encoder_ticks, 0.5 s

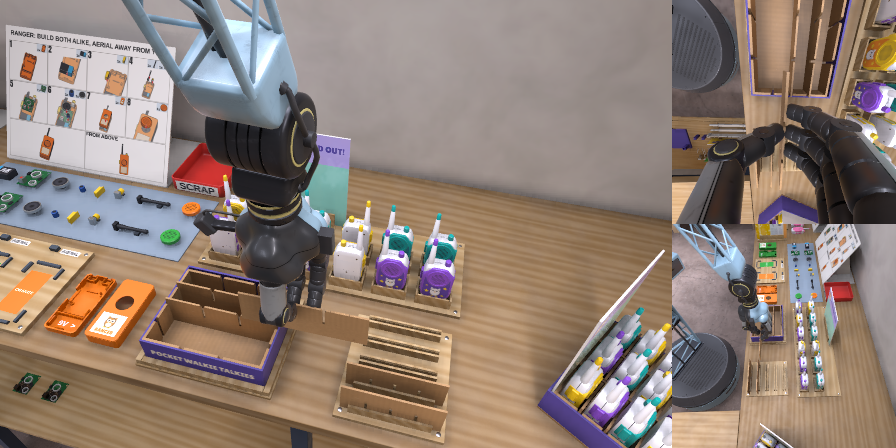R joints -12 35 3 122 -8 20 -6, 608 134 143, 7 0 -100, 88 46 6, 0, tips 0 -11 175, 30 9 177, 0 9 177, -30 9 178. Torso joints 605. Camera 341 -167 650, 57 48 -67, 66 -75 3
1910,2442,2077,3432,1959,2274,1978,0,0,-11,175,30,9,177,0,9,177,-30,9,178,605

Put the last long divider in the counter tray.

1717,2419,2018,3496,1962,2214,2118,0,0,15,161,30,-4,171,0,-5,171,-30,-5,171,605
